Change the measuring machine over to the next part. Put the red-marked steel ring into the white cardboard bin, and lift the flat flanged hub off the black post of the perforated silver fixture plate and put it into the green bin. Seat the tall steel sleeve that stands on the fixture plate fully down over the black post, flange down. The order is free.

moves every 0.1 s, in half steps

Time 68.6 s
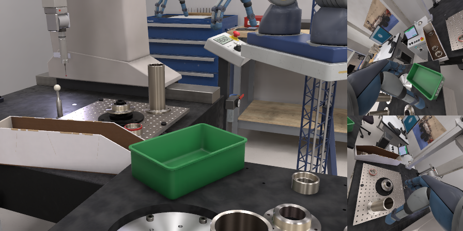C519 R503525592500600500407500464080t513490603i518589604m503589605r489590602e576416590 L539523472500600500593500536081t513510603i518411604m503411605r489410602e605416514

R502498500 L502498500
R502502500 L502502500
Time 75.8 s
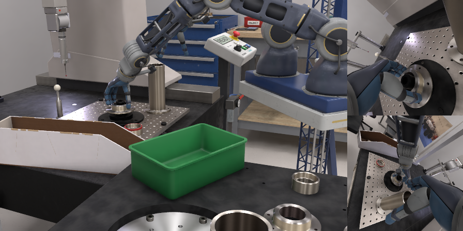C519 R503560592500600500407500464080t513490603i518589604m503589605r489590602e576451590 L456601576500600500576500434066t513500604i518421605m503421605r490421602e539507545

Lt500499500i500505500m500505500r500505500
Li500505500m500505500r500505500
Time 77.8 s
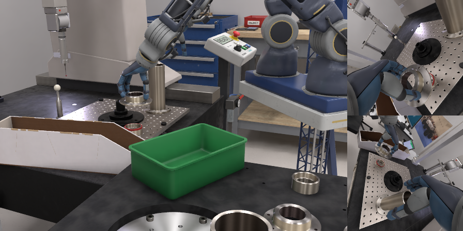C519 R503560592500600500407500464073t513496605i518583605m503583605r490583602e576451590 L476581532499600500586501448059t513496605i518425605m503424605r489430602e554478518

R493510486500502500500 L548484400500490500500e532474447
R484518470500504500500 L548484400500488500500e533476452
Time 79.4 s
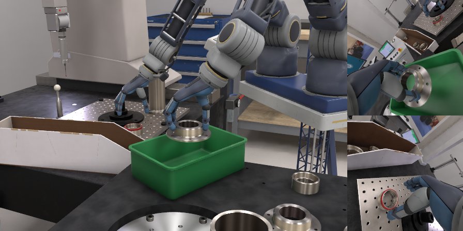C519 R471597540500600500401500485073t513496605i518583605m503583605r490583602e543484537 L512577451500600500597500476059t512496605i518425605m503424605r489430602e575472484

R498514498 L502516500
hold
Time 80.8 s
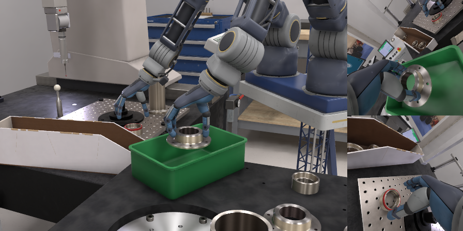C519 R471600539500600500401500485073t513496605i518583605m503583605r490583602e543487534 L513582451500600500597500477059t512496605i518425605m503424605r489430602e574473482

R502540500 L502560502
R502544502 L500572502e474546468
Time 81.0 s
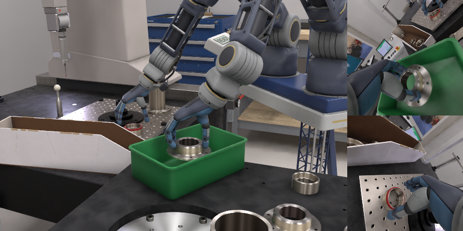C519 R471605540500600500401500485073t513496605i518583605m503583605r490583602e542492531 L513589451500600500597500477059t514496605i518425605m503425605r490430602e572477479

R502538500 L502562500
R502526500 L502540500m501512499r500503500
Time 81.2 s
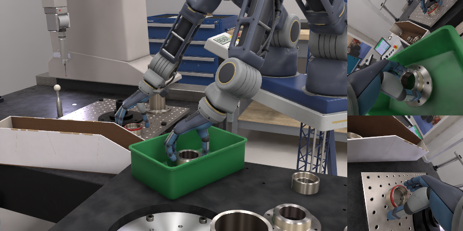C519 R471608540500600500401500485073t513496605i518583605m503583605r490583602e541496529 L512595451500600500597500477059t514496605i518425605m503425605r490430602e570482475

R502512500 L502524500
R502504502 L502514502
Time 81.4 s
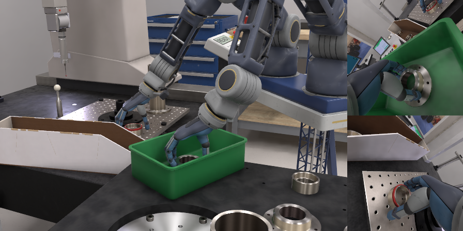C519 R471610539500600500401500485073t513496605i518583605m503583605r490583602e540498528 L512599451500600500597500477059t514496605i518425605m504424605r489430602e569484474

L502504502
hold
Lt501460490r501504500
hold
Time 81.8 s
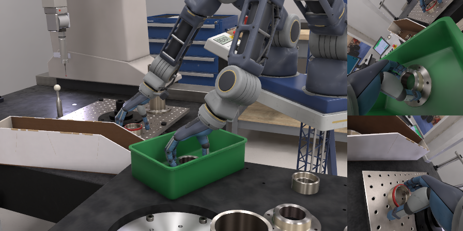C519 R471610540500600500401500485073t513496605i518583605m503583605r490583602e540498528 L512599451500600500597500477059t514496605i518425605m504424605r489430602e569485473

Rt500503500i500496500m500495500r500495500 L502504500t500469495i499518499m500510499r501503500
L502502500t500489500i499506500m500503500r500501500
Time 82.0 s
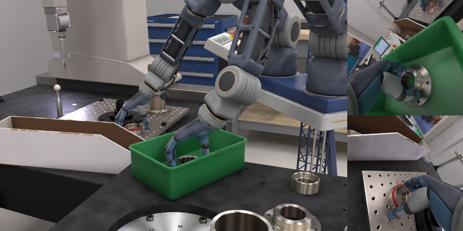C519 R471610540500600500401500485069t513498605i518580606m503580605r490580602e540498528 L512599451500600500597500477059t514497604i518425605m503424605r490430602e569485473

Rt500503500i500496500m500495500r500495500 Lt500501500i500499500m500499500r500499500
Rt500503500i500496500m500495500r500495500 L502500500t500503500i500497500m500497500r500497500
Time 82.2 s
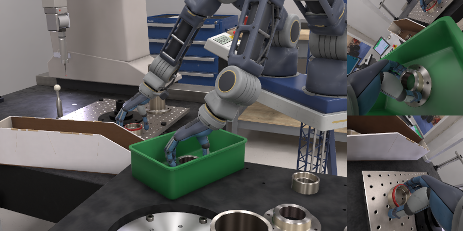C519 R471610540500600500401500485065t513500605i518578606m503577605r490578602e540498528 L512599451500600500597500477063t514499604i518423605m503423605r490429602e569485473

Ri500496500m500495500r500495500 L502498500t500504500i500495500m500495500r500495500
Rt500503500i500496500m500495500r500495500 L502494500t500512499i500489500m500486500r500486500
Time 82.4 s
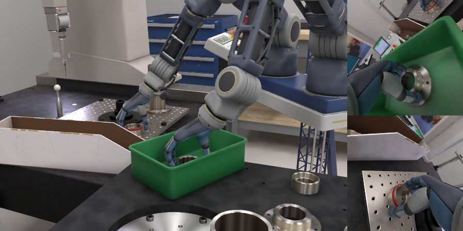C519 R471610540500600500401500485060t513502605i518575606m503574605r490574602e540498528 L512599451500600500597500477069t514501604i518420605m503420605r490426602e569485473

Ri500496500m500495500r500495500 L502490502t499510499i500493500m500491500r500488500
Rt500502500i500496500m500499500r500495500 L502480502t499505500i500495500r500491500
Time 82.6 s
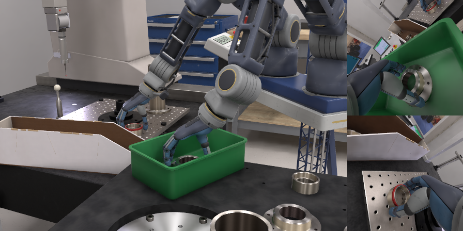C519 R471610540500600500401500485056t513503605i518573606m503572605r490571602e540498528 L512598451500600500597500477081t513510604i518413605m503412606r489416602e569484474

Rt500502500i500496500m500501500r500495500 L502468502m500501500r500495500
Ri500500499r500495500 L502448500
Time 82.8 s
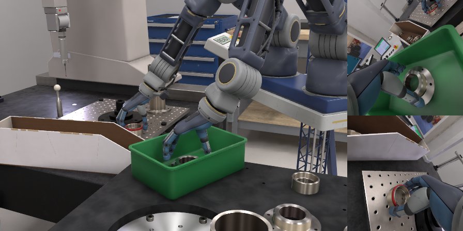C519 R471610540500600500401500485056t513504605i518572605m503573605r490568602e540498528 L512594451500600500597500477081t513509604i518414605m503413606r489413602e570482475

Rt500502500i500501500r500495500 L502428500
Rt500511500i500493500m500495500r500499500 L502416502i500499500
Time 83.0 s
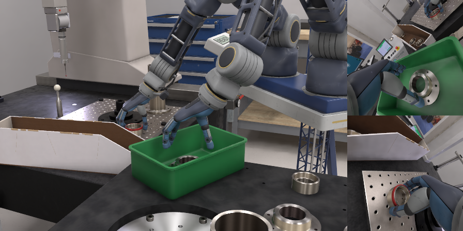C519 R471610540500600500401500485056t513504605i518573605m503573605r490565602e540498528 L512585451499600500597501477081t513508604i518414605m503413606r489412602e572478478

Rt501526497i500484499m500491499r500501500 L502412502
Rt503538492i499477497m500488498 L502414500
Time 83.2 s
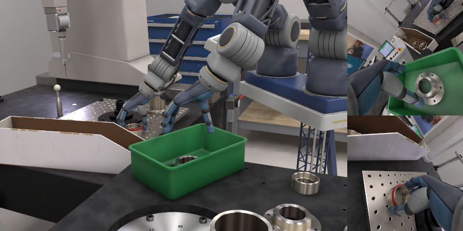C519 R471610540500600500401500485052t513507605i518571605m503571605r490566602e540498528 L512576451499600500597501477081t513508604i518413605m503413606r489412602e575472483

L502422502
Rt503537490i499476495m500487497r500498500 L502442500
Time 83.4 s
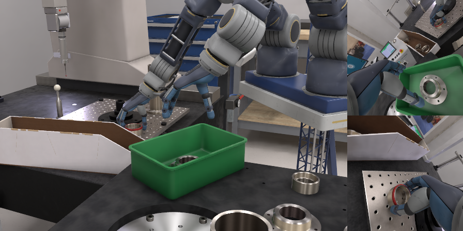C519 R471610540500600500401500485051t513508605i517571605m503571605r490566602e540498528 L512568451500600500597501477081t513508604i518413605m503413606r489412602e577469487

Rt503537490i500475495m501486497 L502462500
L502480500
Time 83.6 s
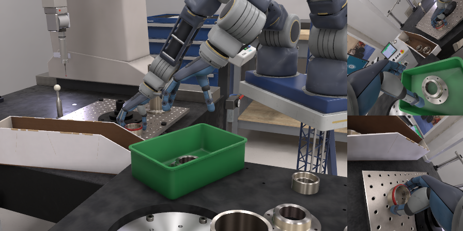C519 R471610540500600500401500485051t513508605i518571605m503571605r490565602e540498528 L513565451500600500597500477081t513508604i518413605m503413606r489412602e579467489

hold
hold
hold
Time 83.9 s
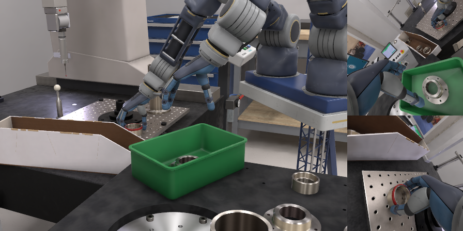C519 R471610540500600500401500485051t513508605i519571605m504571605r490565602e540498528 L512565451500600500597500477081t513508604i518413605m503413606r489412602e579467489

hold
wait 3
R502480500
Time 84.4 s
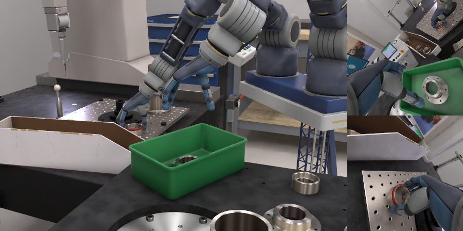C519 R471610540500600500401500485051t513508605i519571605m504571605r490565602e540498528 L512565451500600500597500477081t513508604i518413605m503413606r489412602e579467489

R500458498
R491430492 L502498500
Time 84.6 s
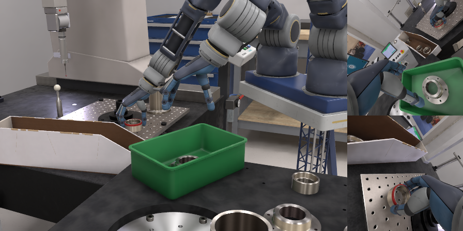C519 R470605539500600500401500485051t513508605i519571605m504571605r490565602e542495530 L512565451500600500597500477081t513508604i518413605m503413606r489412602e579467489

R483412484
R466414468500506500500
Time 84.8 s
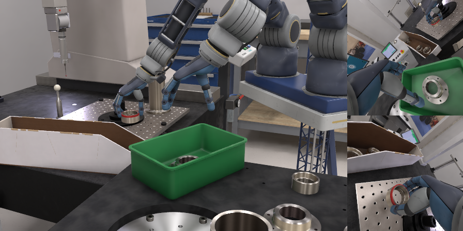C519 R469597538500600500401500485050t513508605i519571605m504570605r490565602e543487535 L512565451500600500597500477081t513508604i518413605m503413606r489412602e579467489

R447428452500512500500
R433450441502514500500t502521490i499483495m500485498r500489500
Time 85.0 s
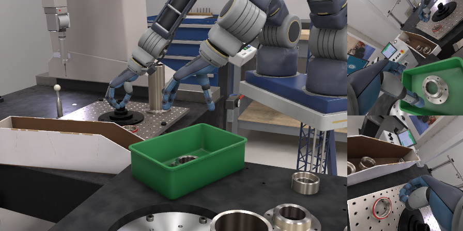C519 R461588531500600500400500491000t515541597i518549601m504557602r490564602e542482541 L513565451500600500597500477081t513508604i518413605m503413606r489412602e579467489

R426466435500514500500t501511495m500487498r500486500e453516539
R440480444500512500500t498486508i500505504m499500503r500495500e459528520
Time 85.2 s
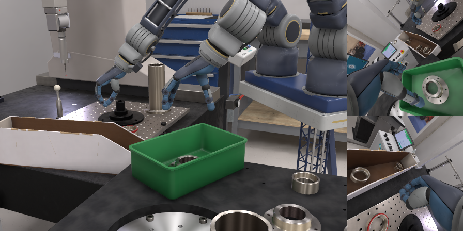C519 R453585523500600500400500496000t514542597i517548603m504547602r490554602e537483546 L512565451500600500597500477081t513508604i518413605m503413606r489412602e579467489

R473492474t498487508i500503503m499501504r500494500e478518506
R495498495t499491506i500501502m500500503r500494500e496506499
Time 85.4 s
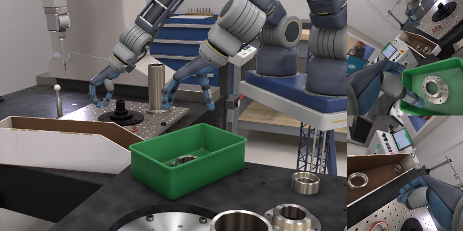C519 R451584521500600501400500498007t513532604i517551605m503551605r490553603e535485547 L512565451500600500597500477081t513508604i518413605m503413606r489412602e579467489

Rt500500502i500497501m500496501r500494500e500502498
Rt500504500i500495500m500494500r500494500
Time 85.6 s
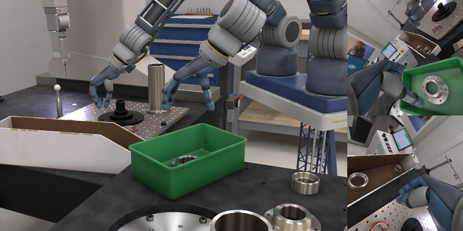C519 R451585521500600501400500498004t513532605i517549606m503548606r490548603e535485547 L513565451500600500597500477081t513508604i518413605m503413606r489412602e579467489

Rt500505500i500494500m500494500r500494500
R505500503t500493500i500506500m500508500r500508499
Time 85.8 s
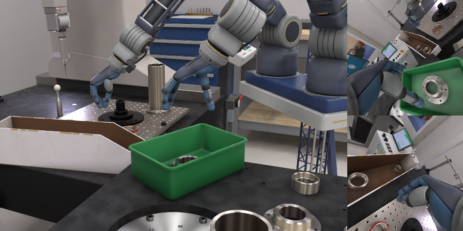C519 R451585521500600501400500498000t513534605i517546606m503545606r490546603e535485547 L512565451500600500597500477081t513508604i518413605m503413606r489412602e579467489

R512506509t500477500i500517500m500519500r500518500
R525516518t500466500i500532500m500530500r500531500
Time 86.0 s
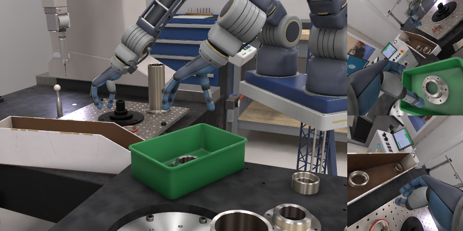C519 R452586523500600501400500498025t513521605i518558606m503559606r489559603e536485546 L512565451500600500597500477081t513508604i518413605m503413606r489412602e579467489

R541530529t500470499i500530499m500524500r500526501
R553538538t500481499i500519499m500518499
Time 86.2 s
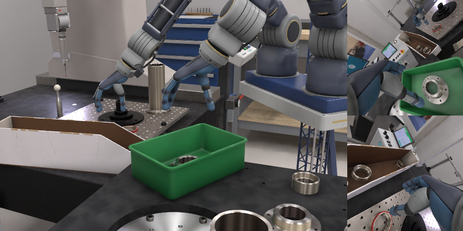C519 R456589525500600500400500498057t513504605i518575606m503573606r489574603e538485543 L512565451500600500597500477081t513508604i518413605m503413606r489412602e579467489

R557540539m500510499r500509499
R553536538
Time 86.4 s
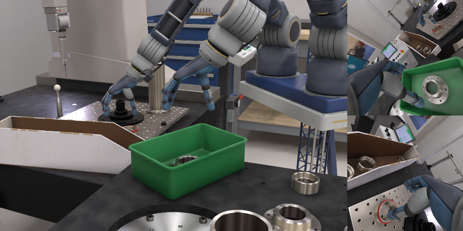C519 R462593529500600500400500498072t513497604i518582605m503580605r489580603e543487535 L513565451500600500597500477081t513508604i518413605m503413606r489412602e579467489

R539526529
R525514518e510512480
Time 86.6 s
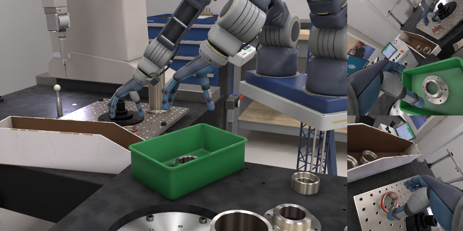C519 R466597533500600500400500498074t513496604i518583605m503582605r489583602e546489530 L512565451500600500597500477081t513508604i518413605m503413606r489412602e579467489

R512506509
hold
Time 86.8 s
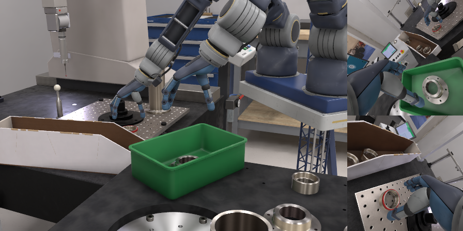C519 R468598534500600500400500498074t513496604i518583605m503582605r489583602e546489529 L512565451500600500597500477081t513508604i518413605m503413606r489412602e579467489

hold
R500514502498500500500
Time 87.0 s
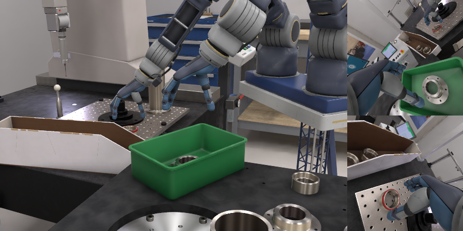C519 R468598534500600500400500498074t513496604i518583605m503582605r489583602e546489529 L513565451500600500597500477081t513508604i518413605m503413606r489412602e579467489

R500530502
R500540502
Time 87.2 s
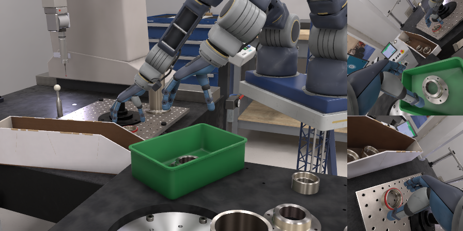C519 R468602534500600500400500498074t513496604i518583605m503582605r489583602e545493528 L513565451500600500597500477081t513508604i518413605m503413606r489412602e579467489

R500544500
R500538500
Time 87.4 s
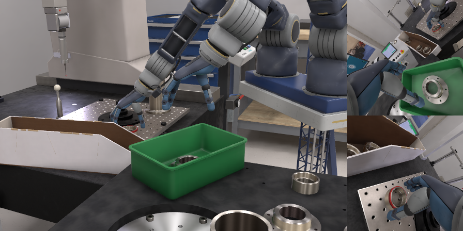C519 R467606534500600500400500498074t513496604i518583605m503582605r489583602e544498525 L513565451500600500597500477081t513508604i518413605m503413606r489412602e579467489

R502528502
R502514502
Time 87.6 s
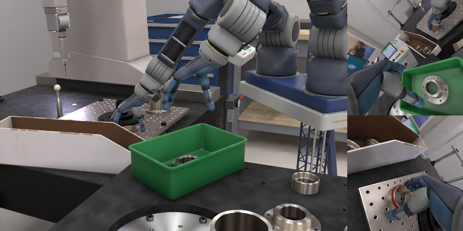C519 R467610534500600500400500498074t513496604i518583605m503582605r489583602e544501523 L512565451500600500597500477081t513508604i518413605m503413606r489412602e579467489

R502504500
hold
hold
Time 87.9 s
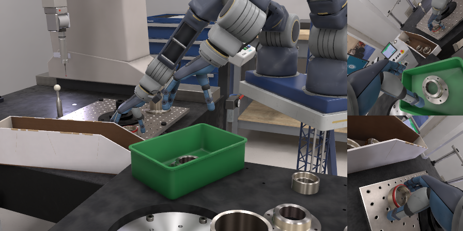C519 R467610534500600500400500498074t513496604i518583605m503582605r489583602e544502522 L512565451500600500597500477081t513508604i518413605m503413606r489412602e579467489

Rt500505500i500495500m500495500r500496500
hold
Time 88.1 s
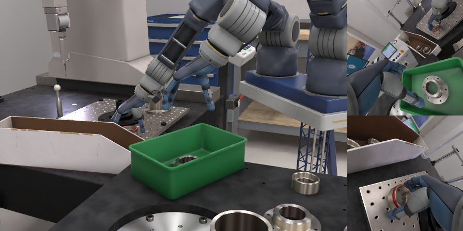C519 R467610534500600500400500498069t513498605i518580606m503580605r489581602e544502522 L512565451500600500597500477081t513508604i518413605m503413606r489412602e579467489

Rt500505500i500496500m500495500r500496500
Rt500505500i500496500m500495500r500496500
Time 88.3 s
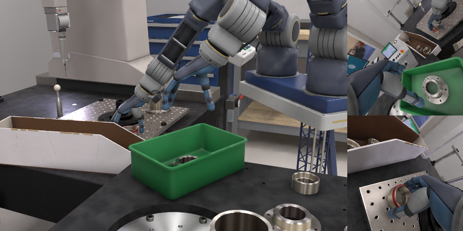C519 R467610534500600500400500498063t513501605i518577605m503577605r489579602e544502522 L512565451500600500597500477081t513508604i518413605m503413606r489412602e579467489

Rt500505500i500496500m500495500r500495500
Rt500505500i500496500m500495500r500495500
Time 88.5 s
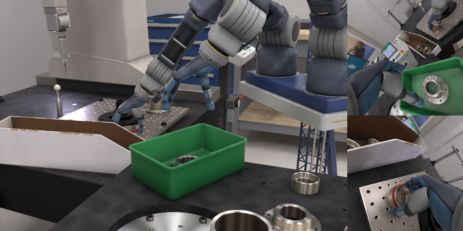C519 R467610534500600500400500498057t513504605i517575605m503574605r489575602e544502522 L512565451500600500597500477081t513508604i518413605m503413606r489412602e579467489

Rt500505500i500496500m500495500r500495500
Rt500505500i500495500m501500500r500495500
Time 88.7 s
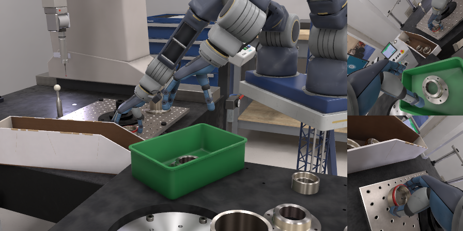C519 R467610534500600500400500498054t513506604i517573605m503573605r489572602e544502522 L512565451500600500597500477081t513508604i518413605m503413606r489412602e579467489

Rt500507500i500497500m500498500r500495500
Rt501522498i500489500m500494499
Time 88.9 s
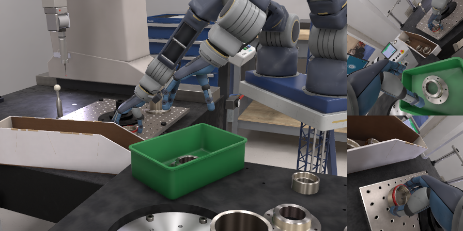C519 R467610534500600500400500498054t513507605i518573605m503573605r489569602e544502522 L512565451500600500597500477081t513508604i518413605m503413606r489412602e579467489

Rt502535492i500481498m500489498
Rt503538490i499478497m500488498
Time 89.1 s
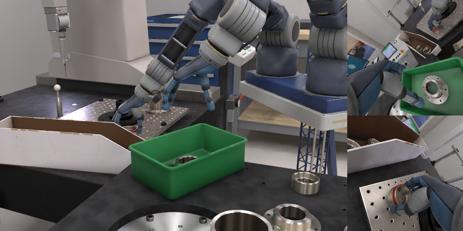C519 R468610534500600500400500498051t513509605i518573605m503573605r489568602e544502522 L512565451500600500597500477081t513508604i518413605m503413606r489412602e579467489

Rt503538489i499476496m500485497r500498500
hold
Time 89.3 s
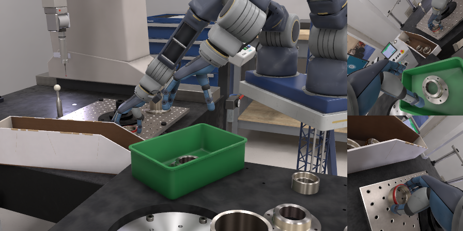C519 R467610534500600500400500498051t513509605i518573605m503573605r489568602e544502522 L512565451500600500597500477081t513508604i518413605m503413606r489412602e579467489

Rm501485497r500498500
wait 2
R502482500i499475496r500494499
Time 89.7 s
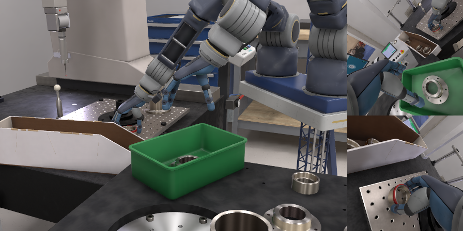C519 R467610534500600500400500498051t513509605i518573605m503573605r489567602e544502522 L512565451500600500597500477081t513508604i518413605m503413606r489412602e579467489

R500462500e502464521
R498436500e504438540
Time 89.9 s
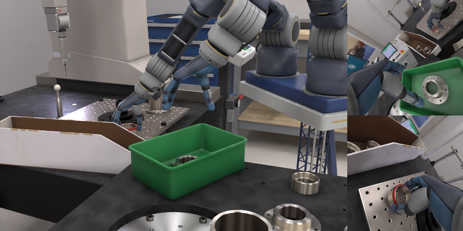C519 R467607534500600500400500498051t513509605i518573605m503572605r489565602e544498524 L512565451500600500597500477081t513508604i518413605m503413606r489412602e579467489

R493416496r501499500e507424555
R477412481500502500500e498426569
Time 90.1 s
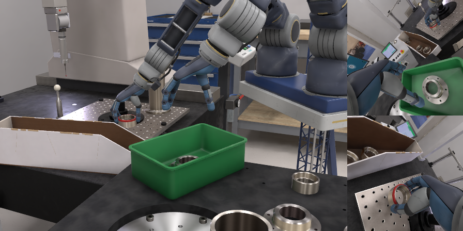C519 R467598533500600500400500498051t513509605i518573605m503572605r489565602e545490530 L513565451500600500597500477081t513508604i518413605m503413606r489412602e579467489

R460420467500504500500
R444438455500506500500r500497499
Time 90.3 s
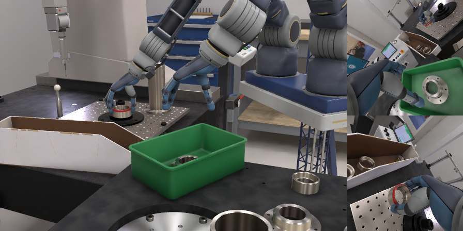C519 R462590529500600500400500499051t513509605i518573605m503572605r490566602e543483539 L513565451500600500597500477081t513508604i518413605m503413606r489412602e579467489

R432458447500508502500e453508547
R425478439500510502500e451538518
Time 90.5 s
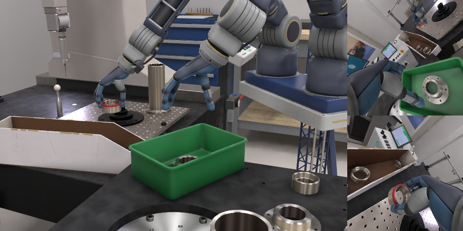C519 R457586525500600500400500502051t513509605i518573605m503572605r489565602e538483544 L513565451500600500597500477081t513508604i518413605m503413606r489412602e579467489

R425490437498508500500e448558505
R425494439498508500500e447570499
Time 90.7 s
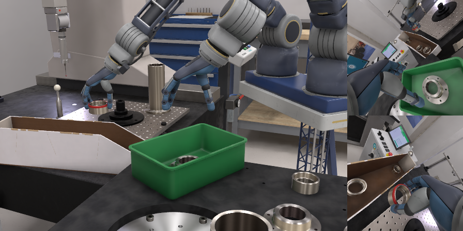C519 R446584516500600500400500506051t513509605i518573605m503572605r489565602e532490545 L512565451500600500597500477081t513508604i518413605m503413606r489412602e579467489

R425494437500508500500
R430494442500508502500
